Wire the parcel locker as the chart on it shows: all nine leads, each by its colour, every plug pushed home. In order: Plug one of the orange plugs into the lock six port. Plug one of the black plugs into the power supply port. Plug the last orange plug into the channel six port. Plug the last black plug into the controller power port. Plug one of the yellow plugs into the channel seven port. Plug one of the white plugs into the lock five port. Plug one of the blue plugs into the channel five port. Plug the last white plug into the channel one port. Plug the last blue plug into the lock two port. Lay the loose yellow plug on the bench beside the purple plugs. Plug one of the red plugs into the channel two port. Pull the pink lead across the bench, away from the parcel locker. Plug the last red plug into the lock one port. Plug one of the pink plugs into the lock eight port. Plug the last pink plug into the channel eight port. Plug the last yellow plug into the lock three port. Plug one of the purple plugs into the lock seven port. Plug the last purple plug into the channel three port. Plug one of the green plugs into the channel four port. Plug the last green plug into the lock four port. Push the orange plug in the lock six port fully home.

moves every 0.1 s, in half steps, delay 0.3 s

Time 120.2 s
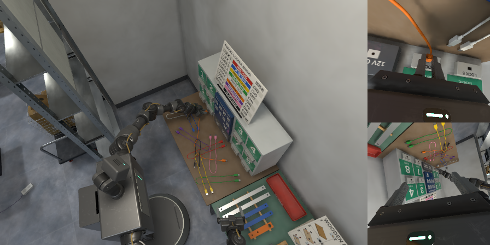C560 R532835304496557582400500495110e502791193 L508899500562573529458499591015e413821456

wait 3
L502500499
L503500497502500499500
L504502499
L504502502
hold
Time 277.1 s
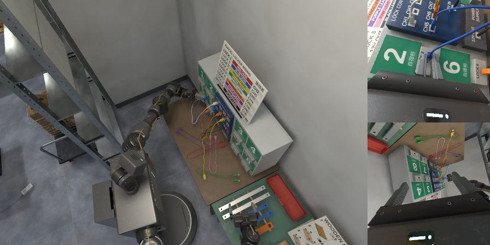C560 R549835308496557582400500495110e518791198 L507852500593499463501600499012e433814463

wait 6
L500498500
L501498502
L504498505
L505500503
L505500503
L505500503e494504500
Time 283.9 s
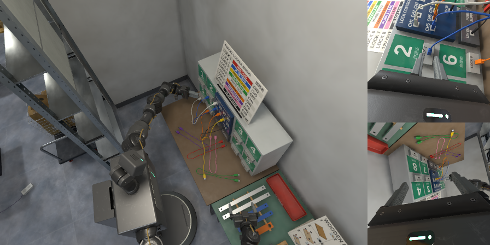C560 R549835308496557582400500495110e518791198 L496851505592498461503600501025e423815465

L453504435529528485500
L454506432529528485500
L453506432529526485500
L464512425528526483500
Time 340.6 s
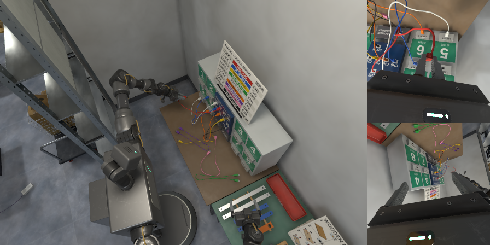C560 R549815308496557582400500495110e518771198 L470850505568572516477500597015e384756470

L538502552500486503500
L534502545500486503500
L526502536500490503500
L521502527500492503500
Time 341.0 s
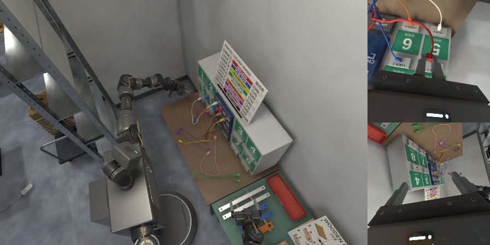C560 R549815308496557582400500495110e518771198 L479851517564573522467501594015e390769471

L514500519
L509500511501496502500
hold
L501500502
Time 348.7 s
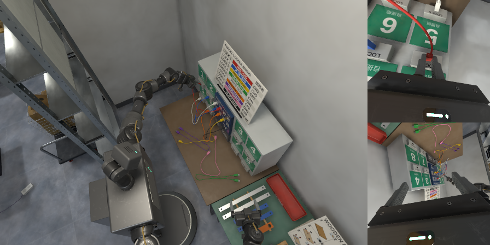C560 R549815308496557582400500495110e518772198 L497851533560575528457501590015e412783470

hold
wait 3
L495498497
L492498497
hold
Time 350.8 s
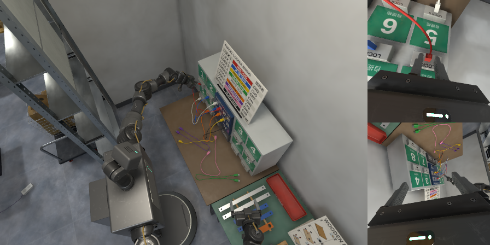C560 R549815308496557582400500495110e519772198 L496851533560575527457501590028e411783470

hold
hold
hold
hold
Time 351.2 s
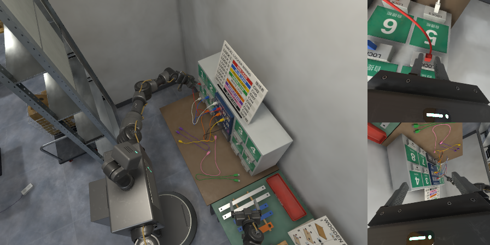C560 R549815308496557582400500495110e519772198 L495851533560575527457501590028e411783470

L496494498
L490488495
L481476490
L474468483
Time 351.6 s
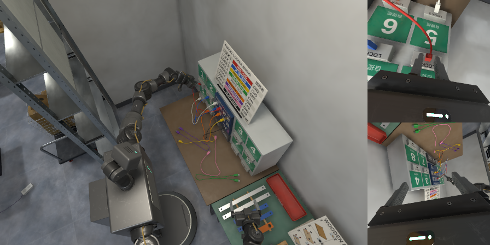C560 R549815308496557582400500495110e519772198 L495851532560575527457501591028e411783470

L465458475502502499500
L464458462502504499500
L475472435500512497500
L486490406499518496503
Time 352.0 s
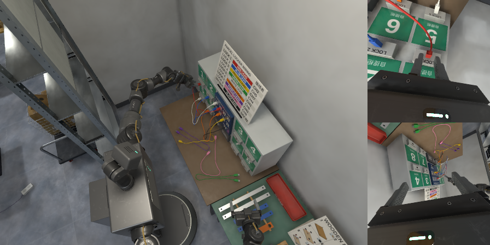C560 R549815308496557582400500495110e518772198 L492847530560575527457501590028e405780471

L492500385500522494500
L492502379502522493500
L494502375502524493495
L495502376500524494494
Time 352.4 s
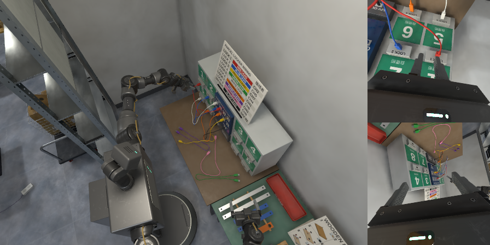C560 R549815308496557582400500495110e519772198 L487842517564574523465501594029e393770472

L497504378502526496500
L500506378503524495500
L500506378502524493500
L499506381500522494500
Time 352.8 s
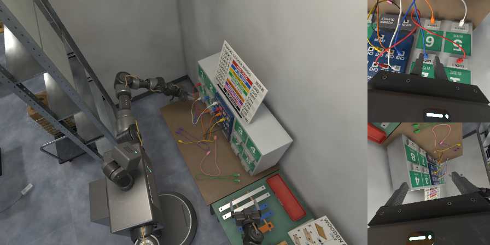C560 R549815308496557582400500495110e519772198 L486842493569571514479501598025e386760471

L509514386500514494500
L523526392500502497496
L539542402500488497500
L551552410500480500495
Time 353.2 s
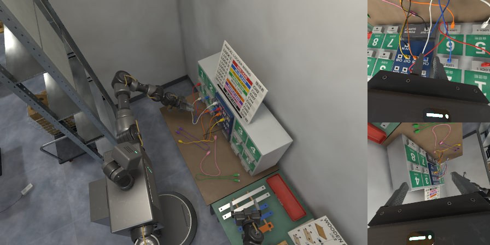C560 R549815308496557582400500495110e519772198 L486843470573568505494500600025e385758470

L557556413500474500505
L557554413500472500500e571632481
L555552412500472500500
L555552414500472500496
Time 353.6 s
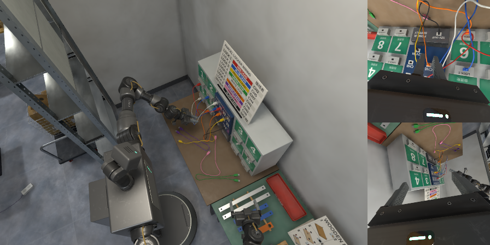C560 R549815308496557582400500495110e519772198 L492850453574567509488500599020e390772471

L555554417500472500500
L555554423500472500494
L552552441501470502500
L546552462500466503500
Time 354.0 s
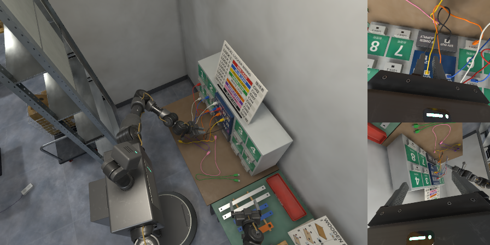C560 R549815308496557582400500495110e519771198 L503861436571567522470500595020e404798466

L540552494498462501500
L536554519497460503497
L533554535497458503507
L530556537495458504500
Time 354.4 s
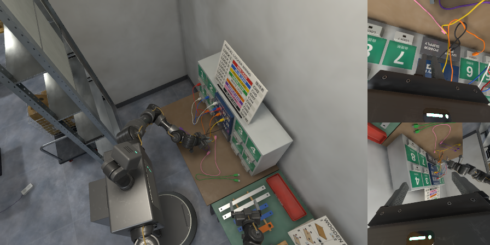C560 R549815308496557582400500495110e519771198 L514873423563568537449500586014e419820452

L533556538497458503500
L534556536497458503500
L536556535498458504500
L533556535495460504497
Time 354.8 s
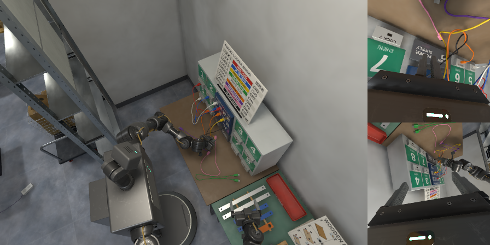C560 R549815308496557582400500495110e518771198 L521883429549570551427501569011e429828441

L525552534497462503505
L518546535497464503500
L508538533498468501500
L501534531497472500500
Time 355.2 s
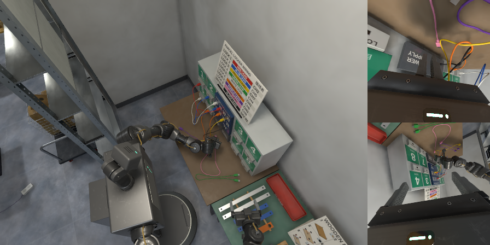C560 R549815308496557582400500495110e518771198 L528894436532573561411500546011e439835428

L494530529499476498500
L493524525500480500500
L495520518500484500500
L496516514498488501500
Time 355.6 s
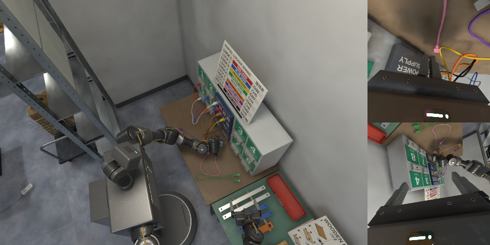C560 R549815308496557582400500495110e519771198 L529901441519574565404499529006e447837418

L498512507498492501500
L498506504500494500500
hold
L498500501
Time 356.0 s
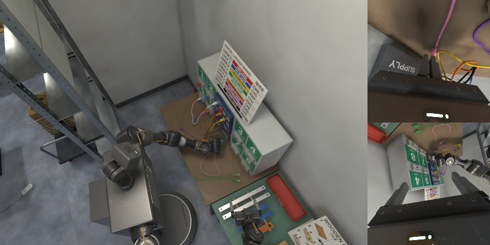C560 R549815308496557582400500495110e518771198 L528906445511574566401499517006e451838413

hold
hold
hold
hold
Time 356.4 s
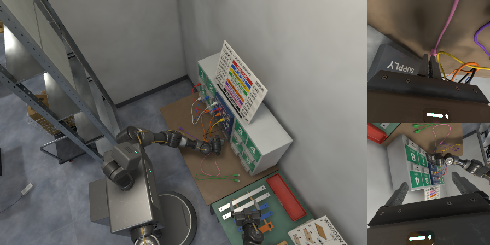C560 R549815308496557582400500495110e518771198 L528907445509574566401499515006e452837412

hold
L500500500
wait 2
L499500498500500500508
L496502498500498500516
L493502498499496498500
L490500498499496498514
L490500498500496500500
L492502499500496500500
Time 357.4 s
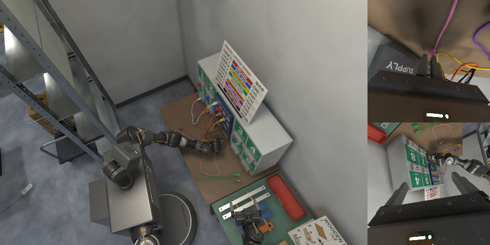C560 R549815308496557582400500495110e518771198 L527907445509574566401499514017e452837412

L494502500500496500500
hold
L497500500500498500500
hold
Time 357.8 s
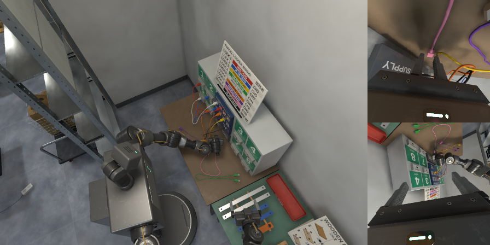C560 R549815308496557582400500495110e518771198 L526907445508575566401500511024e451838412

hold
hold
hold
hold
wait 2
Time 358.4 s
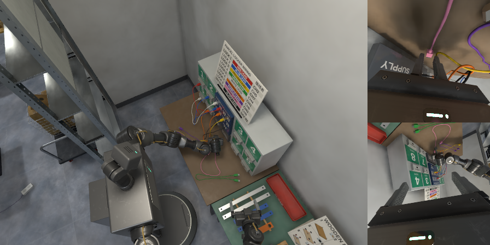C560 R549815308496557582400500495110e518771198 L525907445507575566401500510024e451838412

hold
L500500500500500500497
L498500501500498500500
L500502503
L500504503500496500500
L500506503500496500500
L498506504500496500500
L498506507
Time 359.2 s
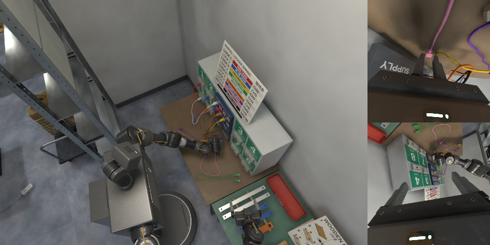C560 R549815308496557582400500495110e518771198 L525907445506575566400500509021e451838412

L498508507500498500500
L500508506
L500506503
L501504502
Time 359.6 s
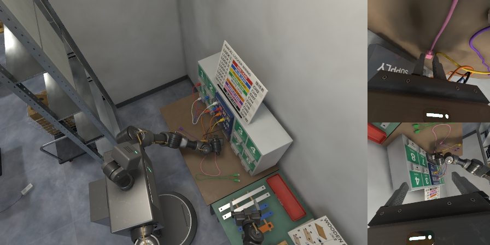C560 R549815308496557582400500495110e518771198 L525909446505575566400500507021e452838411

L501502502
hold
hold
hold
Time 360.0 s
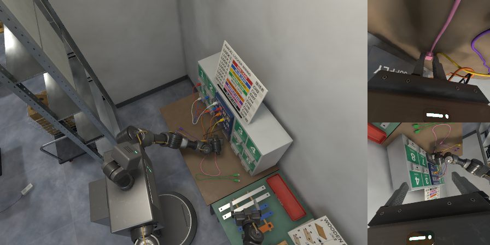C560 R549815308496557582400500495110e518771198 L525910447504575566400500506021e453838410

hold
hold
hold
hold
L499502498
L500502497500500500479
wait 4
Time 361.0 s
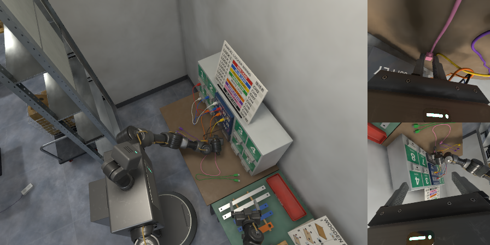C560 R549815308496557582400500495110e518771198 L525910447504575566400500507020e453838409

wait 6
L499494496
L499488487
L500476479
L503466470
L508458458500506500500
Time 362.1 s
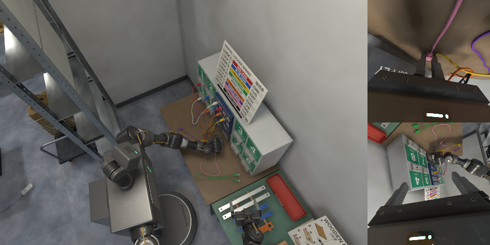C560 R549815308496557582400500495110e518771198 L525910446504575566400500507015e453838409

L514456446503512500500
L522460431503524500500
L528464420503534500500
L528466414503538500500
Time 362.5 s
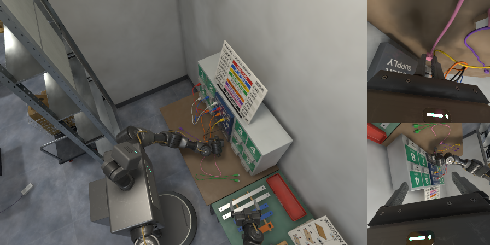C560 R549815308496557582400500495110e518771198 L526904441505575566400500508015e452837412

L529466411502540499500
L531464411502540499500
L534464412502540499500
L536468410501542502500
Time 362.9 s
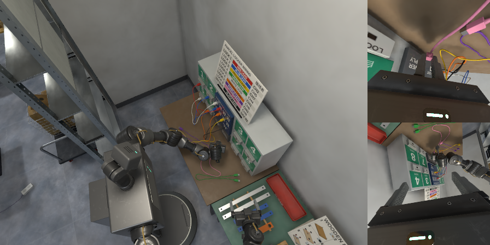C560 R549815308496557582400500495110e518771198 L530897428516573566403500524015e452836415

L539474410501542502500e516492494
L543488409498542501500
L547502408498540501500
L549512410497540503500
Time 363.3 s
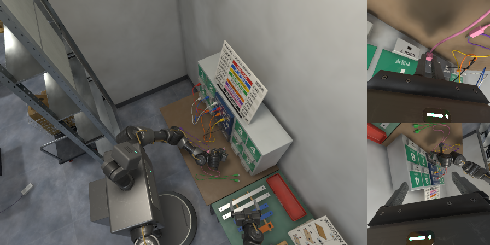C560 R549815308496557582400500495110e518771198 L537890409536572559415500552015e455834415

L548512412497540503500
L543514425496536501500
L540518436497530500500
L533526455500524500500
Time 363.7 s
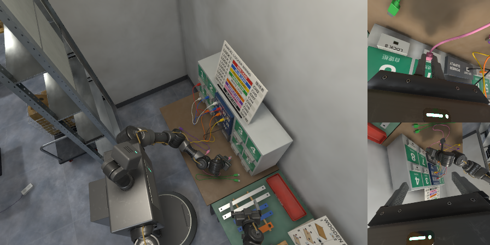C560 R549815308496557582400500495110e518771198 L545889393548573549430499571015e458835409

L527530471500520500500e510500478
L522532483500516500500
L519526489499512498500
L512520495500508500500
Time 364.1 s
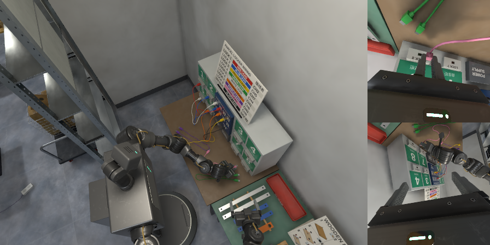C560 R549815308496557582400500495110e518771198 L553892379557574536448499585015e459837401

L507512499
L503506500500502500500
hold
hold
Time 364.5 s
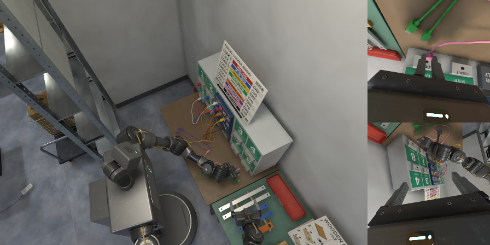C560 R549815308496557582400500495110e519771198 L558898376560574530457499590015e461836399

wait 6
L503498503
L508496506
L516496512498500501500
L519496515
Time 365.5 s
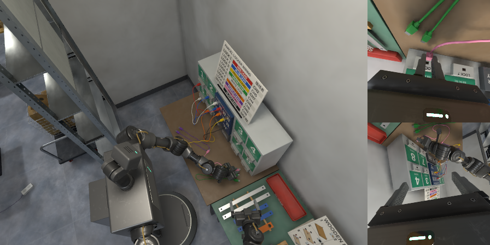C560 R549815308496557582400500495110e518771198 L558899376561574529458499591015e461836398

L520498514
L518498511
L514500507
L508500506
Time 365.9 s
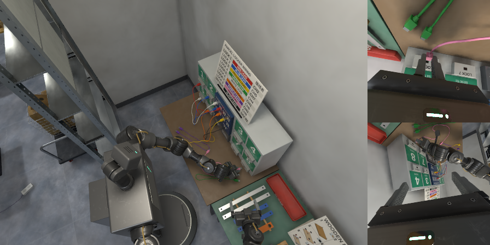C560 R549815308496557582400500495110e518771198 L560898378560575529458499591015e462836398

hold
hold
hold
hold
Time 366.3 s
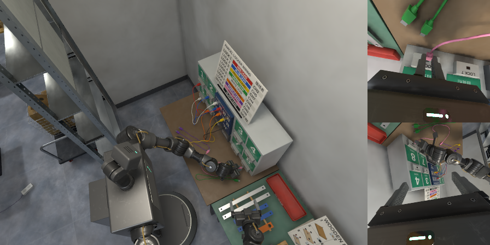C560 R549815308496557582400500495110e518771198 L563898379560575529458499591015e464835397

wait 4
L502500499500502500500
hold
L504500499
L507500502
L508500503
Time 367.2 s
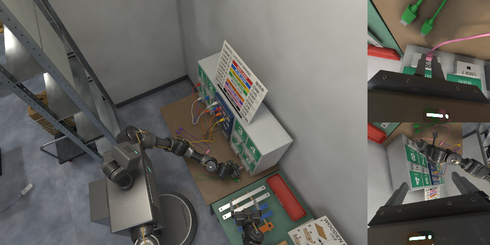C560 R549815308496557582400500495110e518771198 L564898379560575528458499591015e464835397

L508498503
L505498503
L505498503
L508498503
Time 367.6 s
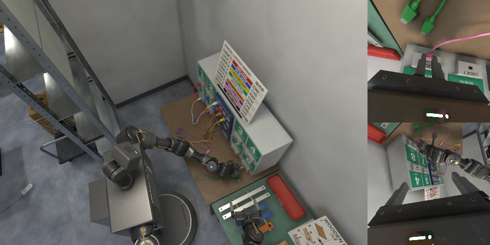C560 R549815308496557582400500495110e518771198 L565899380560575528458499591015e465834396

L510498505
L510498505
L510500505
L512498505
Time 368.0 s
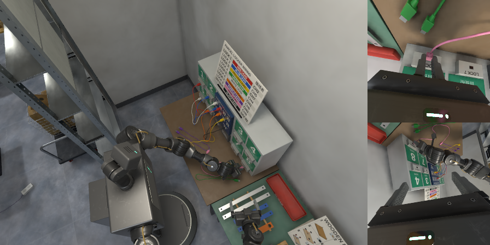C560 R549815308496557582400500495110e518771198 L566898380560575528458499591015e465834396

L514498507
L515498508
L517500507
L518500508
